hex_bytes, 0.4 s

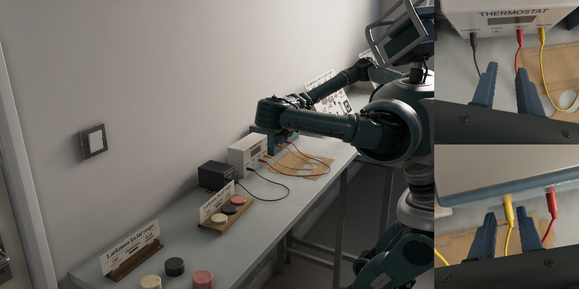R 260 684 1717, -36 90 25, 57 0 82, 26. L 188 604 1493, -31 86 41, 79 0 61, 24. Base. Camera 1604, -2 37 93, 100 4 0

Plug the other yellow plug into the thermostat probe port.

7CC812627801808801743800800800800800800C80800800800
